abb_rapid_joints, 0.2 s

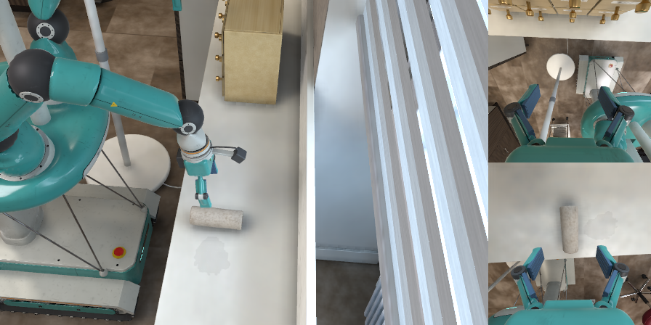R joints -1 31 95 -28 47 19, 558 -237 143, 17 0 -98, -3 -100 0, 88. L joints 13 5 102 -21 69 -6, 401 365 250, 0 0 -100, 0 -100 0, 96. Torso joints 430. Camera 675 -966 1115, -3 64 -77, 100 8 2
T_ROB_R: MoveAbsJ [-0.7,31.3,94.5,-27.8,47.2,18.6], vmax, fine, tool0;
T_ROB_R: g_MoveTo 88.0;
T_ROB_L: MoveAbsJ [12.7,5.4,102.3,-21.0,69.1,-5.7], vmax, fine, tool0;
T_ROB_L: g_MoveTo 96.0;
Set_torso [430.0];

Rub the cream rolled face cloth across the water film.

Stop;
